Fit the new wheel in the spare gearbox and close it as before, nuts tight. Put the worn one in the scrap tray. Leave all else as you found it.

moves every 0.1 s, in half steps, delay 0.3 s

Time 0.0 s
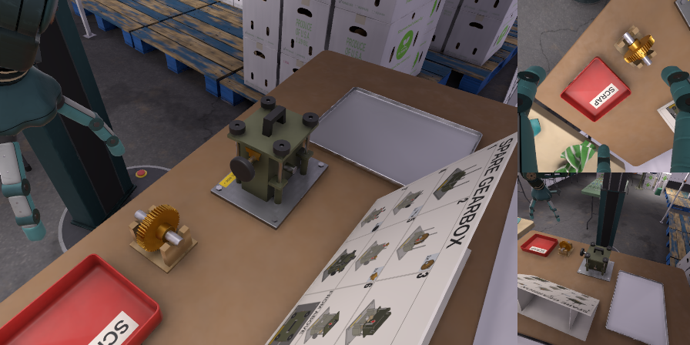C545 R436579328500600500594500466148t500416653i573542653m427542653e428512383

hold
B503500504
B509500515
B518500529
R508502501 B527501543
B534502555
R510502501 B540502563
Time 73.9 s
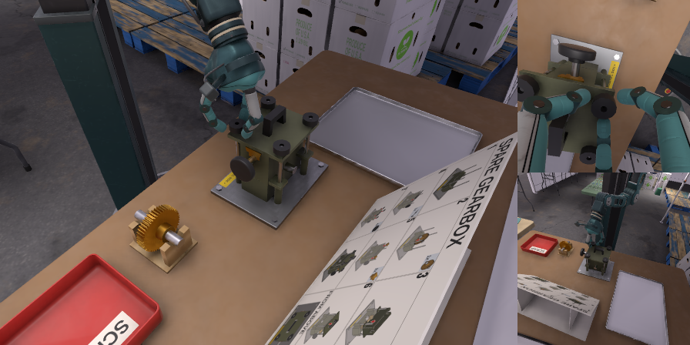C545 R490600384500600500438500578039t500472652i524514652m476514653e450549457

Rt500505500i496498500m505497500
Rt500505500i496498500m505497500
Rt500501500i499499500m501499500
Rt500515493i479488489m519489489
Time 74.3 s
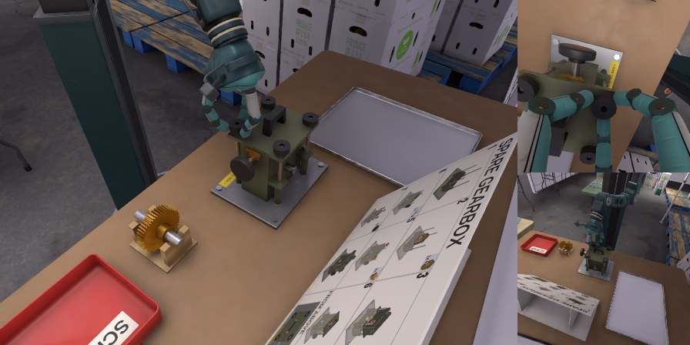C545 R490600384500600500438500578029t500477652i519511653m480512653e450549457

Rt500526484i467481475m532481476
R500500502500498500500t500524486i469482478m529483479
R500496502500486500500t500522488i471483480m527485482
R498492502500468500500t500523488i469482478m528484481
R498492502500450500500t500527484i465480472m533481475
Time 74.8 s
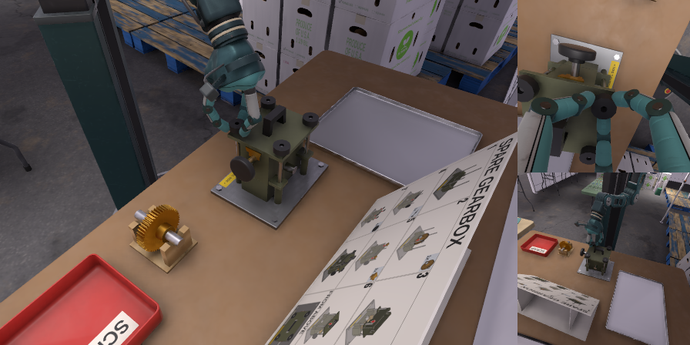C545 R490601384500600500437500578024t500480651i517510652m483510651e450549458

R498492500500436500500t500530481i461478467m536479470
R498492502500430498500t500533478i459476462m539478465
R498492500500430498500m539478466
R498492500502430500500t500532479
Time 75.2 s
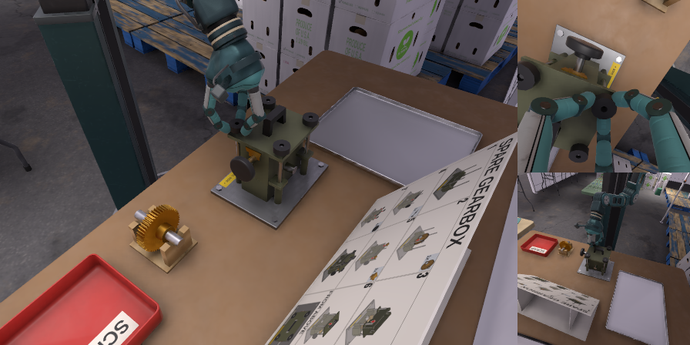C545 R490600384499600500418499557023t500480651i517510652m483510651e451548455

R498492500502430500500
R498492500500430498500
R498494500500430498500
R498494500500430500500
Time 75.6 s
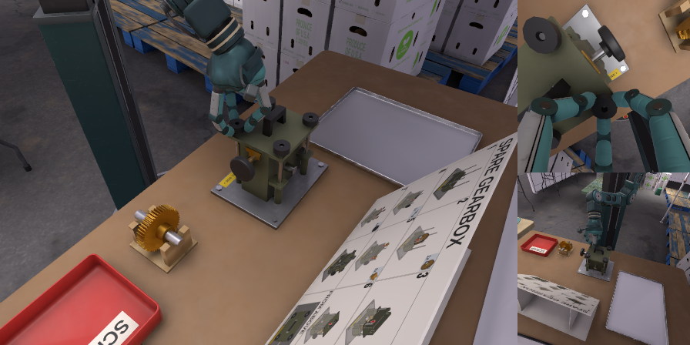C545 R490600384499600500400499507023t500480651i517510652m483510651e452547447

R498494500502430500500
R498492500502430500500
R500492500500436500500
R500492500500460500500
